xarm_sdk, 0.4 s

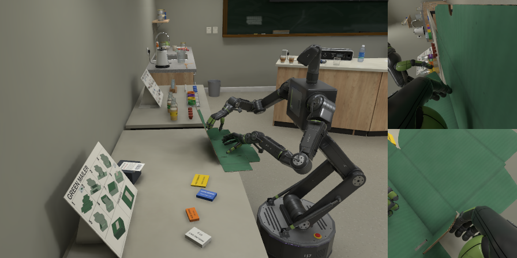R 550 -149 859, 24 12 -96, 86 44 27, 50, tips 15 14 124, 21 79 125, 5 80 125, -12 80 122, -27 82 109. L 498 25 814, 84 -3 -55, 0 100 -5, 96, tips 14 12 123, 21 -104 125, 4 -106 125, -13 -107 121, -28 -104 102. Base. Camera 753 1663 1610, -3 -93 -38, -100 4 -1
right.set_servo_cartesian([550.4, -149.1, 859.4, 164.4, 0.1, 116.9])
right.set_gripper_position(446)
right.move_thumb(15.0, 14.0, 124.3)
right.move_index(20.9, 79.0, 125.2)
right.move_middle(4.5, 79.7, 125.0)
right.move_ring(-12.1, 79.9, 121.6)
right.move_little(-27.1, 82.1, 109.1)
left.set_servo_cartesian([498.0, 25.3, 813.6, -174.3, 56.7, -175.5])
left.set_gripper_position(850)
left.move_thumb(14.2, 12.4, 122.9)
left.move_index(21.1, -104.2, 124.7)
left.move_middle(3.9, -106.4, 125.0)
left.move_ring(-12.7, -106.7, 121.4)
left.move_little(-27.9, -104.4, 102.2)
base.move(0.0, 0.0, 0.0)

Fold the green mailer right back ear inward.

right.set_servo_cartesian([552.8, -86.0, 848.1, 159.3, 0.0, 107.0])
right.set_gripper_position(453)
right.move_thumb(15.0, 14.4, 124.3)
right.move_index(21.5, 79.3, 125.5)
right.move_middle(4.5, 79.1, 125.0)
right.move_ring(-11.7, 79.1, 121.6)
right.move_little(-27.7, 81.7, 109.1)
left.set_servo_cartesian([496.9, 27.9, 794.2, -175.7, 54.7, -176.5])
left.set_gripper_position(775)
left.move_thumb(33.2, -3.6, 125.9)
left.move_index(28.3, -90.7, 128.2)
left.move_middle(4.0, -106.2, 124.9)
left.move_ring(-12.5, -105.9, 122.3)
left.move_little(-27.8, -104.4, 102.3)
base.move(0.0, -0.2, 0.0)
